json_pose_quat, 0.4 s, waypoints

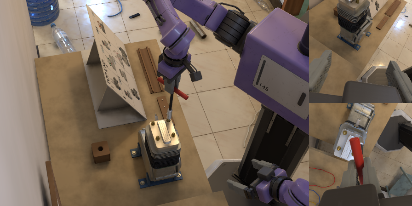R 357 -251 462, 0 0 -100, -100 -2 0, 13. L 395 63 365, -10 -80 -59, -99 13 0, 94. Base. Camera 1100 268 1592, -47 -37 -80, -66 75 5
{"right": {"position": [0.357, -0.251, 0.462], "rotation": [0.001, -0.715, 0.699, -0.001], "gripper": 0.013}, "left": {"position": [0.395, 0.063, 0.365], "rotation": [0.339, 0.588, -0.670, 0.299], "gripper": 0.094}, "base": [0.000, 0.000, 0.000]}

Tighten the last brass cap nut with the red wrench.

{"right": {"position": [0.360, -0.250, 0.462], "rotation": [-0.003, -0.910, 0.415, 0.000], "gripper": 0.005}}
